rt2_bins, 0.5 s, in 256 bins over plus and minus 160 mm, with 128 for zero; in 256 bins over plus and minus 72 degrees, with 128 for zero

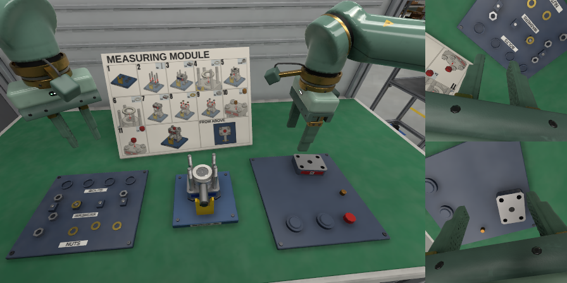R 537 -200 143, 0 0 -100, 100 -1 0, 75. L 480 255 183, 1 0 -100, -57 82 -1, 30. Base. Camera 183 0 434, 75 0 -67, 0 -100 0

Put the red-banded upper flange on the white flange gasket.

0 142 72 88 128 128 126 71 128 128 128 128 128 128 186 128 128 128
